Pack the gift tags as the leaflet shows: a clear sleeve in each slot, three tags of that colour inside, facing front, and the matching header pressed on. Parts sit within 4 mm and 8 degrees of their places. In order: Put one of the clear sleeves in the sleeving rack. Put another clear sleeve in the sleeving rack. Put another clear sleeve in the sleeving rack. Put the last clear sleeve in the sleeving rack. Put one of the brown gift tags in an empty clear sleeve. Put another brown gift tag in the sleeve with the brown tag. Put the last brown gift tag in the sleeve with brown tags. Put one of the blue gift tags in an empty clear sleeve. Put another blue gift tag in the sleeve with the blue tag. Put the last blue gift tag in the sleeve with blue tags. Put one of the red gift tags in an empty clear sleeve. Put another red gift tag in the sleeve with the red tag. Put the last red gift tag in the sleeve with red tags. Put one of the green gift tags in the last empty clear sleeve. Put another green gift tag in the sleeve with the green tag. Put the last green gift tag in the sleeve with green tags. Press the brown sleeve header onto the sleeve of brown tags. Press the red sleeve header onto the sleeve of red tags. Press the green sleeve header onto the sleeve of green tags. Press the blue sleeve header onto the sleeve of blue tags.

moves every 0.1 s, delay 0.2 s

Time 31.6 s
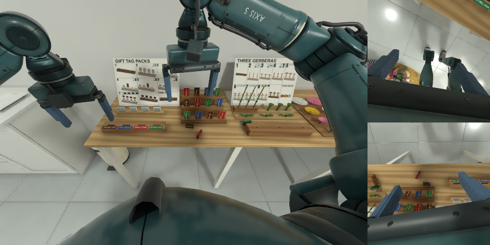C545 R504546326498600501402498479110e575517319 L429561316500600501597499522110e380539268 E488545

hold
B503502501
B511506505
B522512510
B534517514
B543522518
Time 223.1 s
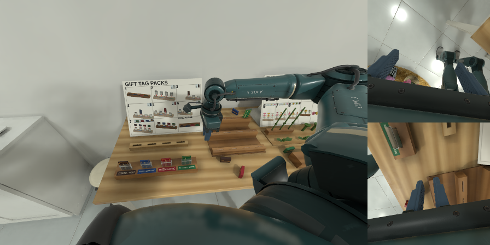C542 R526595339501600501491499600019e598531319 L378578255500600501588499548110e373536181 E472542

R545500534e517505482
R545500533e514504485
R544500533
R544501535
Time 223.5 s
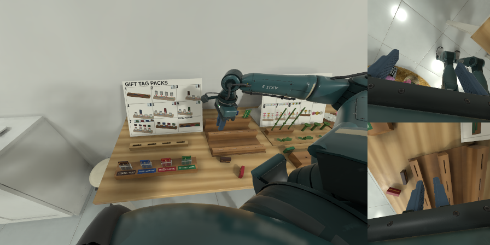C542 R543593352501600501491499600019e606533311 L378578255500600501588499548110e373536181 E472542

R544501536
R543500535
R543500535
R543500536
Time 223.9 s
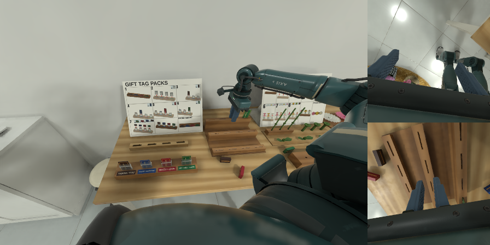C542 R562594366501600501491499600019e609534307 L378578255500600501588499548110e373536181 E472542

R543501534501499500500
R541501531
R530502522
R516503514
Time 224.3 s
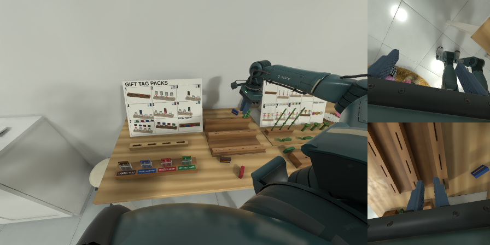C542 R581594381501600501491499600019e607534310 L378578255500600501588499548110e373536181 E472542

R509504509
R507504507
R505502504e496496503
hold
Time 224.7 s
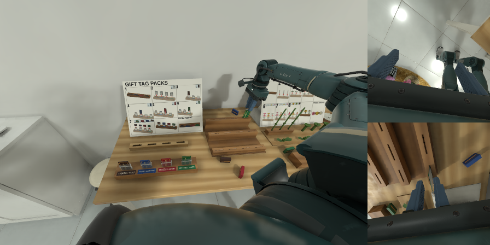C542 R590595388501600502491498600019e604534313 L378578255500600501588499548110e373536181 E472542

hold
hold
R500506501
R500511501
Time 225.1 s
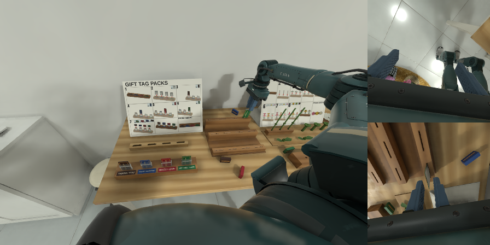C542 R591596389501600502490498600019e603533314 L378578255500600501588499548110e373536181 E472542

R499513500
R499511500
R499507500
hold
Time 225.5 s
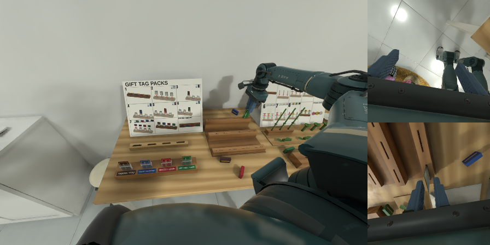C542 R591599389501600502491498600019e602534314 L378578255500600501588499548110e373536181 E472542

hold
hold
R500500500500500500481
hold
hold
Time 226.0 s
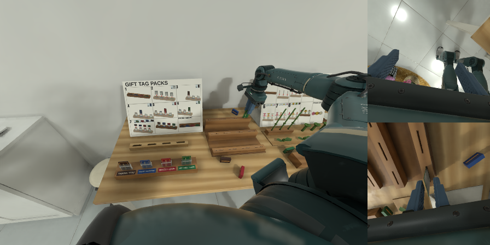C542 R591601389501600502491498600019e602534315 L378578255500600501588499548110e373536181 E472542

hold
hold
hold
hold
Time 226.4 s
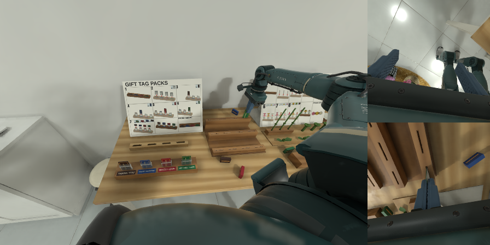C542 R591601389501600502491498600000e602534315 L378578255500600501588499548110e373536181 E472542

hold
R500494501
R500489501
R500486500
R500485500
R497476498
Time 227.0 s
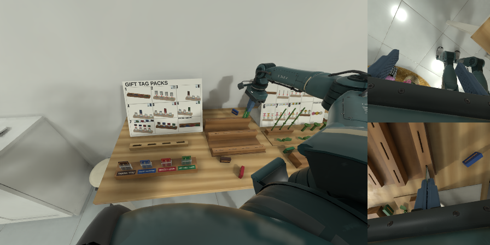C542 R591598389501600502491499600000e602534315 L378578255500600501588499548110e373536181 E472542

R494467496
R493463494
R491466492
R480479483
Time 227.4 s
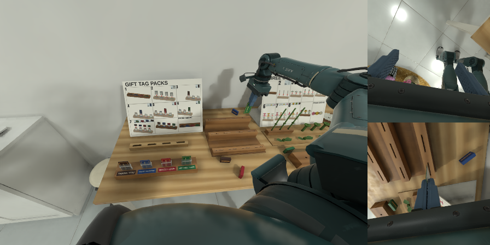C542 R589587388501600502491498600000e604532313 L378578255500600501588499548110e373536181 E472542

R469492474
R463499470
R461501469
R461501469
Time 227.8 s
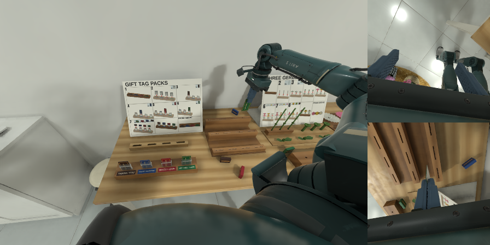C542 R580579380501600502491498600000e607531310 L378578255500600501588499548110e373536181 E472542

R460501469
R459501469
R459501469
R459500469
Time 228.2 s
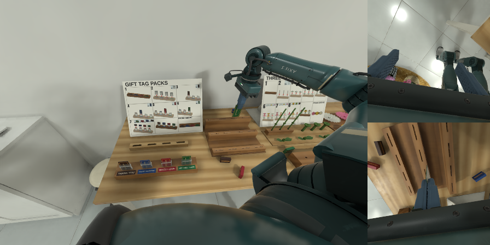C542 R563579367501600503491498600000e609533307 L378578255500600501588499548110e373536181 E472542

R459500469e493494507
R460500468e490491510
R460500469
R459501468
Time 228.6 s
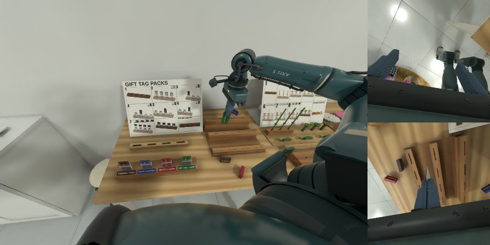C542 R546579354501600502491498600000e607531309 L378578255500600501588499548110e373536181 E472542

R458502468
R460506469
R463510471499500500500
R465513472498500500500
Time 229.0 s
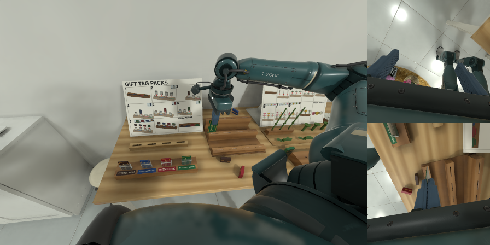C542 R529580340501600502491498600000e601528315 L378577255500600501588499548110e373536181 E472542

R466513473e472493519
R466513473498500501500e469493518
R467511473
R476509480
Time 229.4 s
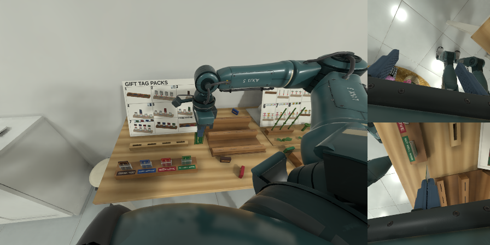C542 R514585329502600501491500600000e590525324 L378577255500600501588500548110e373536181 E472542

R485506489
R490506493
R492506494
R494504496
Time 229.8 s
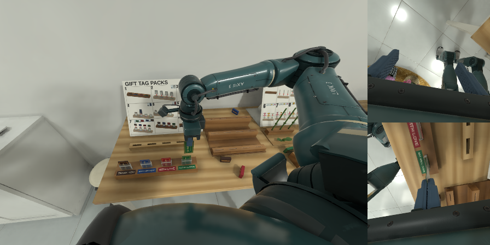C542 R505588321501600500491501600000e579524329 L378577255500600501588499548110e373536181 E472542

hold
hold
hold
R501501501
R501502501
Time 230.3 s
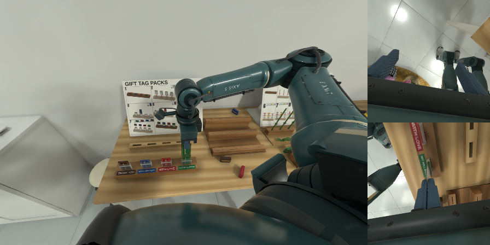C542 R503590320501600499491501600000e576524331 L378577255500600501588499548110e373536181 E472542

R501505500
R500508500
R500509500
R500508500
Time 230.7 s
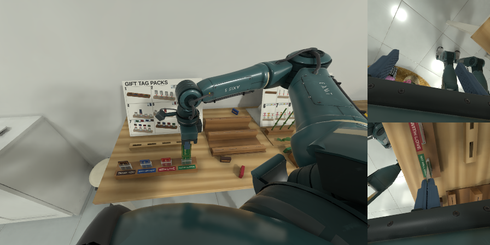C542 R503591320501600499491501600000e576525331 L378577255500600501588499548110e373536181 E472542

R500505500
hold
hold
R500500500
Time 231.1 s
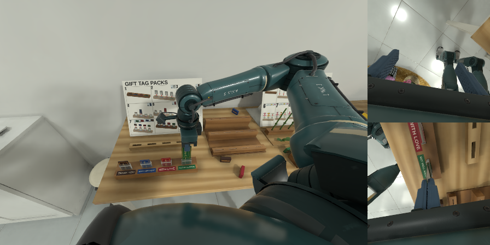C542 R503594320501600499491501600000e576526331 L378577255500600501588499548110e373536181 E472542

hold
R500501500
hold
R500502501
R500503501
R500504500
R500504500
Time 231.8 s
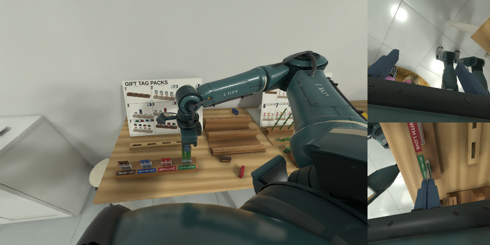C542 R503594320501600499491501600000e576526331 L378577255500600501588499548110e373536181 E472542

R500504500
R500504500
hold
hold
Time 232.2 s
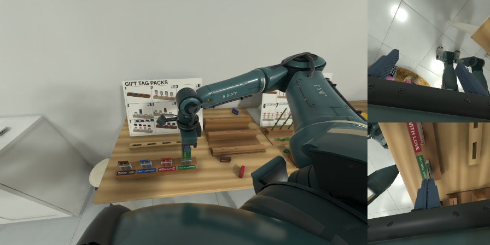C542 R503596320501600499491501600000e576527331 L378577255500600501588499548110e373536181 E472542

hold
R501505500
R501509500
R501512500
R500511500
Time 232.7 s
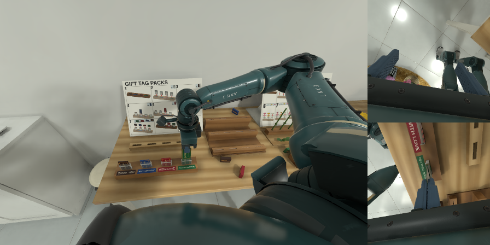C542 R503597320501600500491501600000e576528331 L378577255500600501588499548110e373536181 E472542

R500511500
R500511499
R500510500e497501501
R500510500
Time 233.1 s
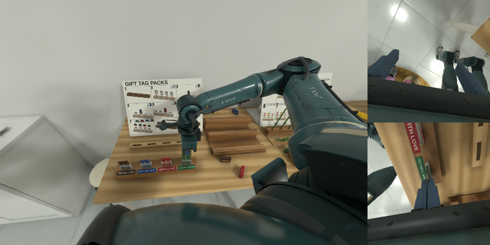C542 R503602320501600499491501600000e575530332 L378577255500600501588499548110e373536181 E472542

R500506500
hold
hold
R500500500500500500515
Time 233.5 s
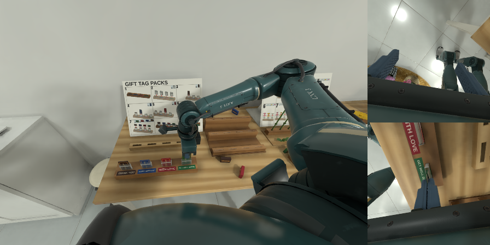C542 R503606320501600499491501600000e574531332 L378577255500600501588499548110e373536181 E472542

hold
hold
hold
hold
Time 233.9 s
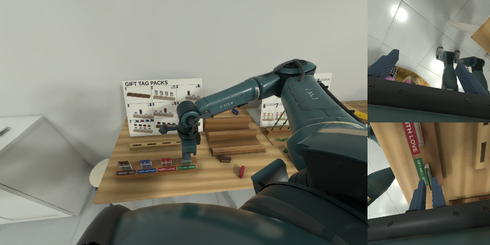C542 R503606320501600499491501600015e574531332 L378577255500600501588499548110e373536181 E472542

hold
R500493500
R499487501
R499490501
hold
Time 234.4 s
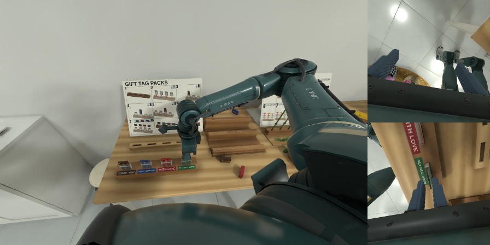C542 R503604320501600499491501600015e574531332 L378577255500600501588499548110e373536181 E472542

hold
R515498501500501500509
R529498502
R535500504500500500500
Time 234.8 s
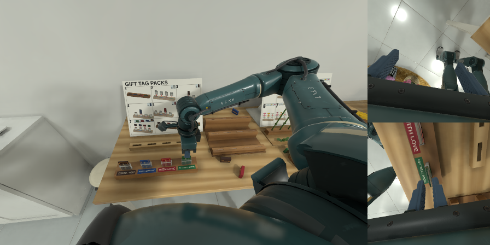C542 R503603320501600499491501600015e575530332 L378577255500600501588499548110e373536181 E472542

R532503505
R530504505
R530505505
R533508506500503500500
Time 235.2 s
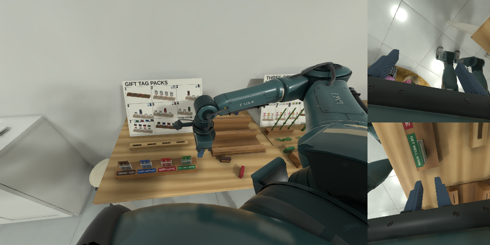C542 R517603322501600499491501600024e589531325 L378577255500600501588499548110e373536181 E472542

R536512507501506500500
R537515506501507500500
R537516504501507499500
R536516504501507499500
